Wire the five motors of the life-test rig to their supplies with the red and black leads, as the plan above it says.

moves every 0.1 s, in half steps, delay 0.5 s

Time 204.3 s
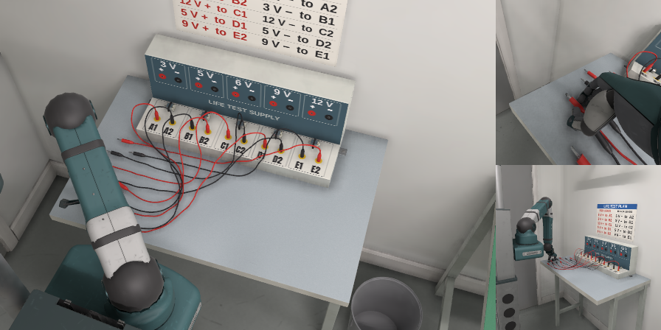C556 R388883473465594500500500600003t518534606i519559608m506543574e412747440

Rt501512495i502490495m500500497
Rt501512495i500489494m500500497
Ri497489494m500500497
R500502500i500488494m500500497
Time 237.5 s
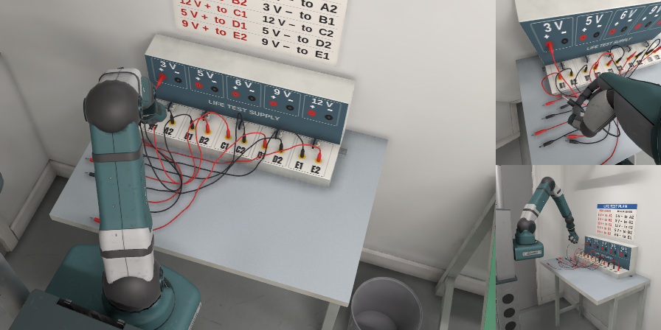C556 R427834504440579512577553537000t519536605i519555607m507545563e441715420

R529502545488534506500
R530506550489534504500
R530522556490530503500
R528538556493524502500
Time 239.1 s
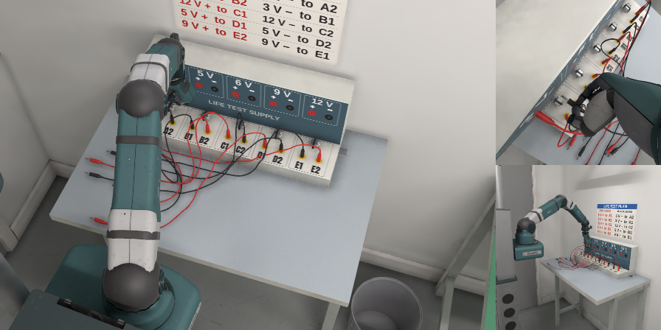C556 R444845535445577532574563476000t519536606i519555608m507545563e447743444

R507498520516500499500
R507498518513500500500
R506500512
R503500510
R502500507
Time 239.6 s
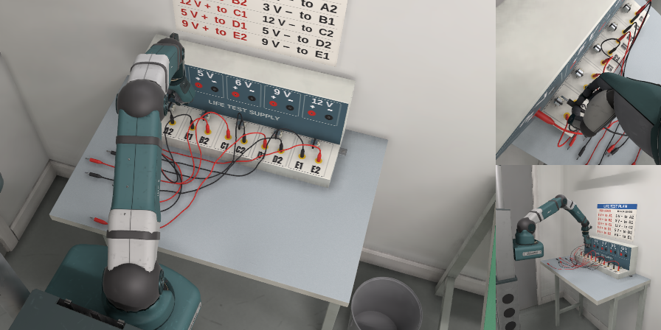C556 R444845535445577532574563476000t519535606i519555608m507545563e447743444

R501500506
R501500506
hold
hold
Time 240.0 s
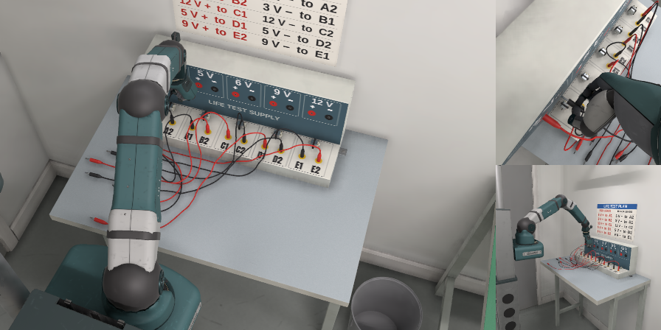C556 R445845539445574538574564482000t519535606i519555608m507545563e447743444

R502500501
hold
hold
Ri502492495
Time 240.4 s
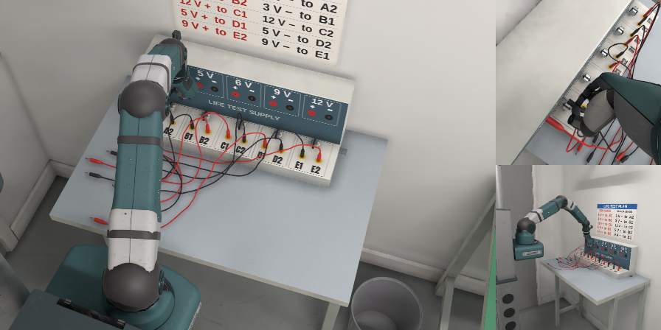C556 R446845540445574538574564481000t519535606i519555608m507545563e448744445

Rt501509496i502491494
Rt501510495i502490493
R500500503t501508496i502492494
R503498510497504500500i501491494
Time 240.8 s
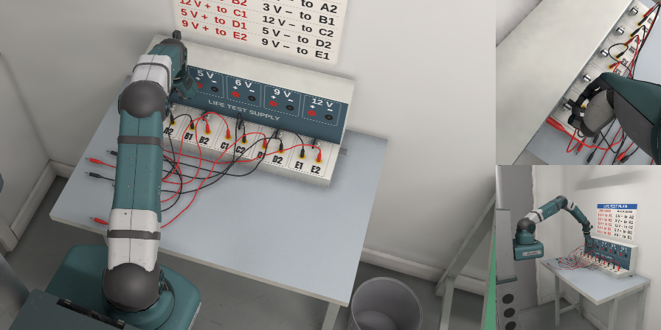C556 R446845540445574538574564481000t519535606i519555608m507545563e448745445

R505498516496508502500
R503498512497508500500t501502499i500497498
R502500501t501499500i501501500
R497500488500500500500t501496501i501503500
R491502476t501495501i501505500
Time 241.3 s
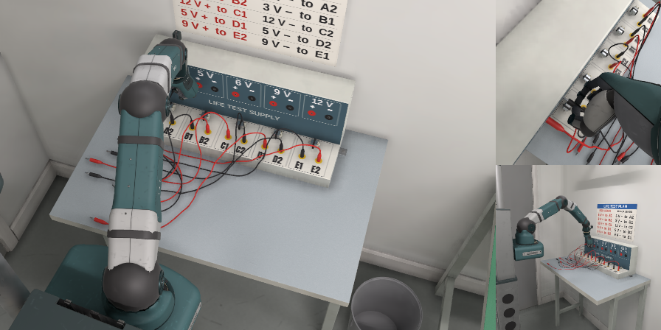C556 R446845540445574538574564481000t519535606i521555609m507545563e448745445

R490502480t500493502i500508500m500499505
R496500492t498504500i499495500m500499512
Ri498495500
R503500502
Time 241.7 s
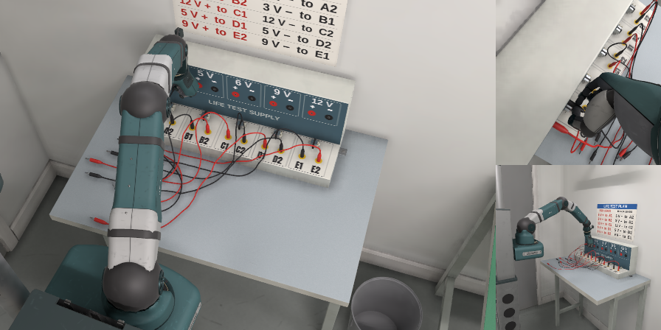C556 R446845541446575539573565477002t519534606i520556608m507545563e448746446

R503500502t500504499i501494499
R500500503
Rt500497499i500499499
Rt501504496i501495496m500500498
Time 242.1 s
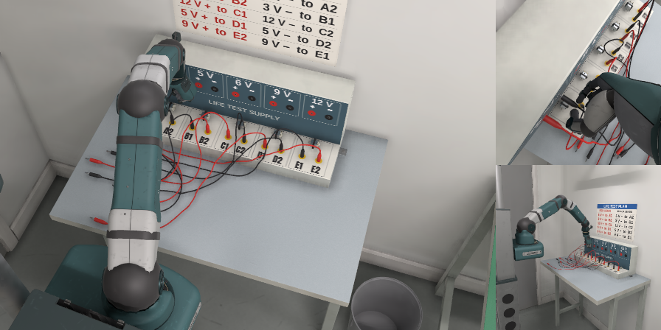C556 R445845539446575539573565477005t518532608i519558608m507543571e447744445

R502500504t502512492i502489492m500500497
R502500507t502517490i503485489m500500497
R503500512m500500497
R504500518t503517490i503483488m500500497
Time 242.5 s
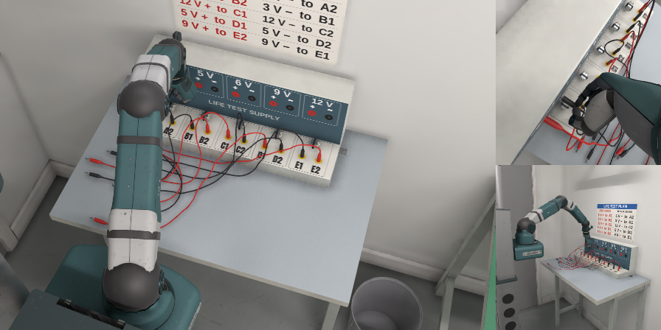C556 R445845539446575539573565477000t517535607i519554609m507544574e447744445

R507498523m500500497
R509498522m500500497
R507496520t504517490m500500497
Ri504483488
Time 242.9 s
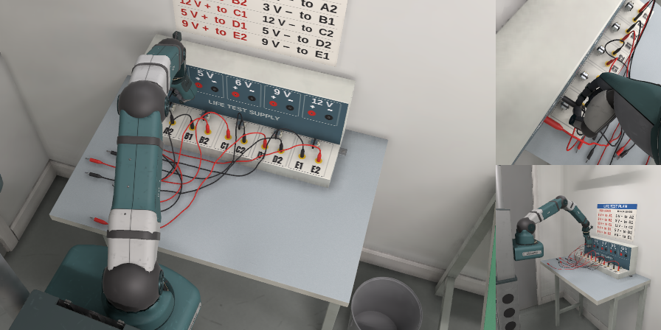C556 R445845539446575539573565477000t517536605i520553608m507544571e447745445

R503498515t505511494i503489492m500500501
Rt504501499i500502498m499501503
R503498510t503492501i498511500m499500505
R500498503i498513500m500500503
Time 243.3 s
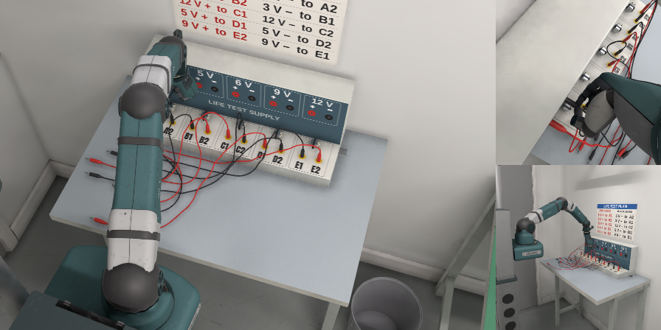C556 R446846541446575538573564476000t515537605i519553608m507544568e448747447

R496500492t502491501i498511500m500500502
R494498488t501496501i499504500m500500502
R494500491t500499500m500500503
R498500496t500501500i500499500
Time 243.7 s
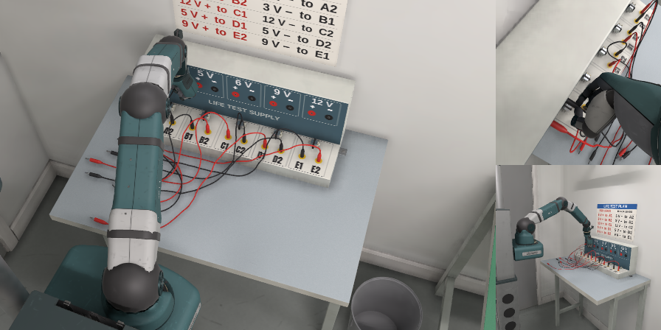C556 R446845542446575539573565477000t515536605i519556607m506544569e448747447

Ri500499500
hold
R503500500
hold
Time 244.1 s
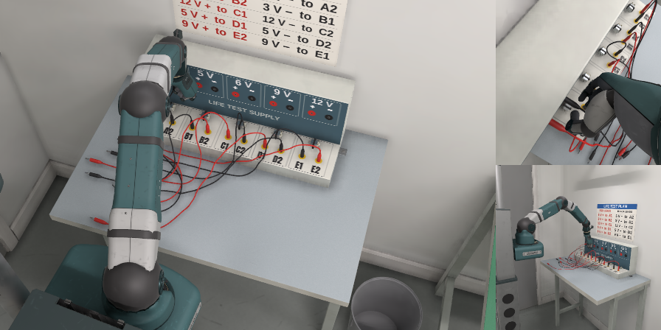C556 R446845541446575539573565477014t517527607i517567607m506544572e448746446

hold
hold
R507486490500502500500t500501500i500499500
R511468478t500504498i501496498m500500499
R498452463t500502499i500498499m500499500
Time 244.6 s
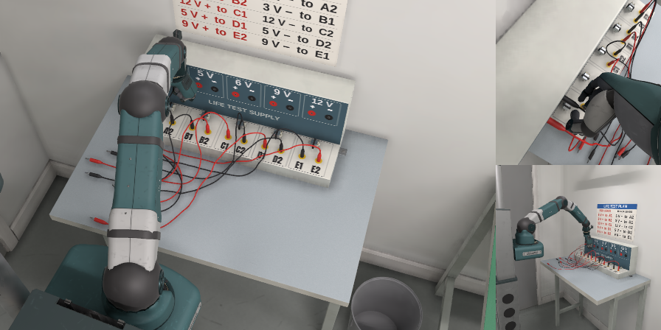C556 R446845540446575539573565477013t517528606i517566608m506544574e447745446

R476448449500496500500t500505498i501495498m500500498
R450456440501486498500t500499501i500501501m500500501
R437468434502478497500t500498501
R439486438505472496500
R448500443508468496500
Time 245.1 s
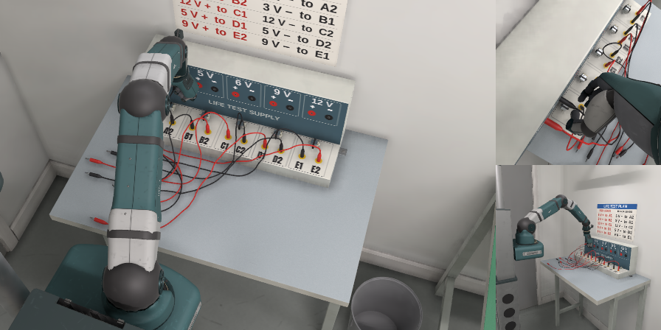C556 R447842538446575540572565476011t518529606i518565607m506544573e448742444

R458510446509464494500
R466514449510464493500
R468516453510466493500
R470518457510466493500
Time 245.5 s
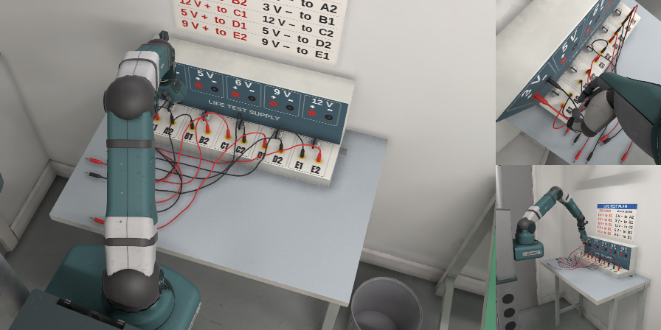C556 R438833526444574536575564484009t518530606i518564607m506544573e444728434

R473520457512466491500
R473518457512466491500
R471518455512466491500
R471518455512466491500
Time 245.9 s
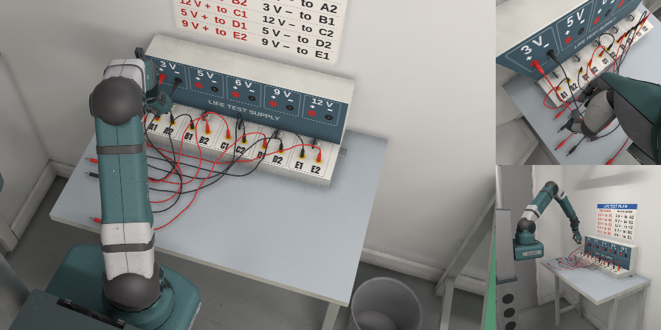C556 R428834514439575526579561508010t518529606i518565607m506544574e441721427

R471518455512466491500
R472516458512468491500
R470516460513468490500
R470518460513466490500
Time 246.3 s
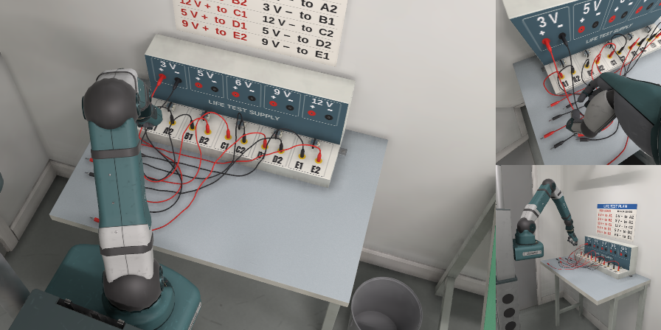C556 R422838504438577517577555533010t518529606i518565607m506544574e439718423

R470518457513466490500
R471518455513468490500
R473516457513468490500
R473516457513468490500
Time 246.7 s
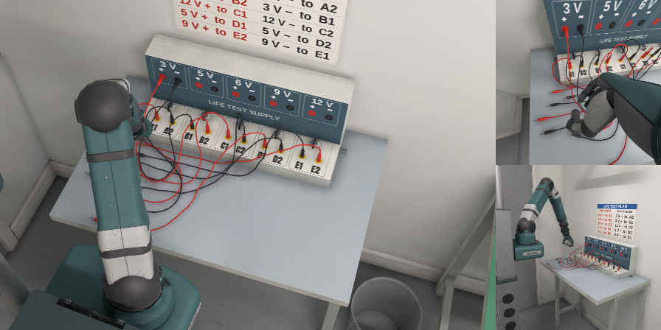C556 R416842494440580509569545556010t518529606i518565607m506544574e436716421

R473516457513468490500
R471516455513468490500
R471516455514468488500
R472516458514468488500
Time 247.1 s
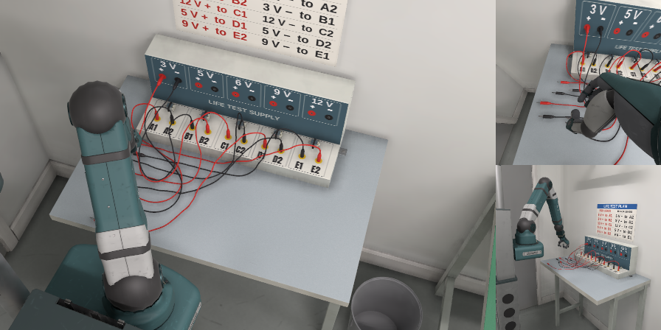C556 R410846485446584502555534576010t518529606i518565607m506544574e433716419

R471520455514468488500
R472526454514468488500
R476540446514468488500
R481552443513470490500
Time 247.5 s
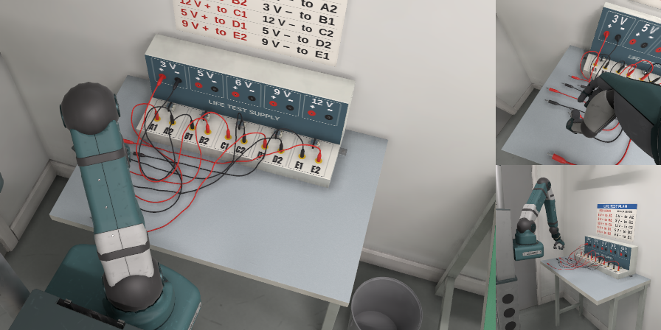C556 R405850476453588499537521590010t518529606i518565607m506544574e430716419

R490566447510478493500
R497574455508486496500
R502570464504492498500
R503556472
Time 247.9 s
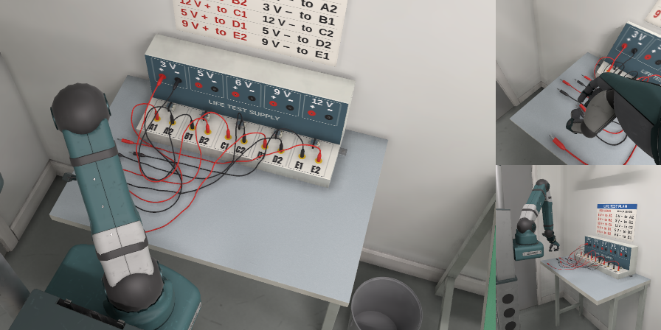C556 R400854466462593498515509598010t518529606i518565607m506544574e425719421

R505538481
R504524488
R502512494
hold
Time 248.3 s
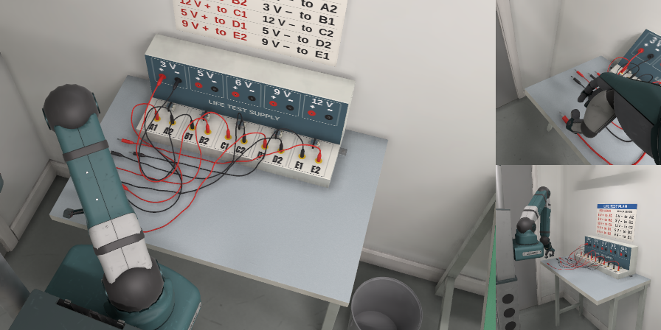C556 R398868455468595500498500600010t517529606i518565607m506544574e417731431

R500502500
hold
R500500500
hold
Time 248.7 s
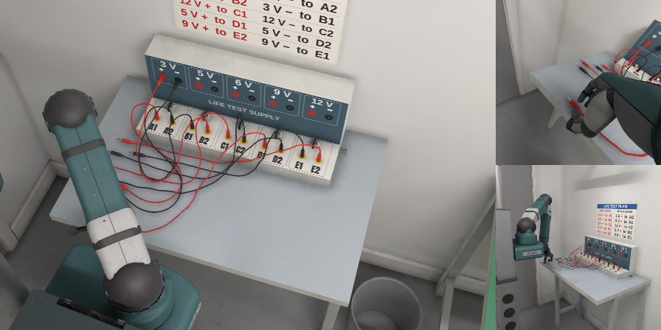C556 R399877451469595499497500600010t517529606i518565607m506544574e413742437

hold
R503510510500498497500
R503520520499498494500
R501522516
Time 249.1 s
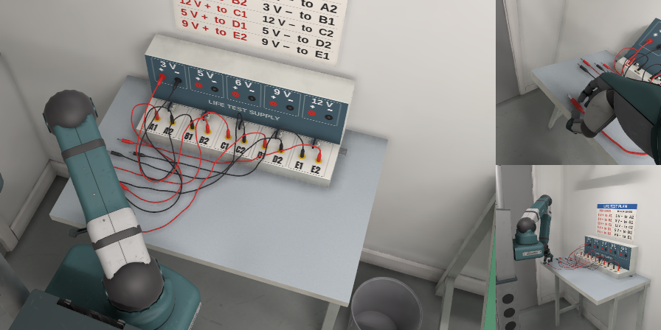C556 R399878451468595499497500600010t517529606i518565607m506544574e413743438

R500518507t500505500i500496500
R500512503
R502510501i500496500
Ri501496500
Ri501496501
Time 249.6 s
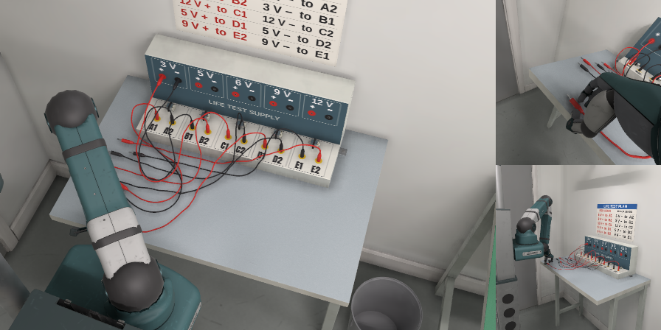C556 R399880453470595499496500600010t517529606i518565607m506544574e413744439

Rt499502501i500496501
Rt499499500i499500500
Rt500504498i500496498m500500499
Rt501509495i502491495m500500497
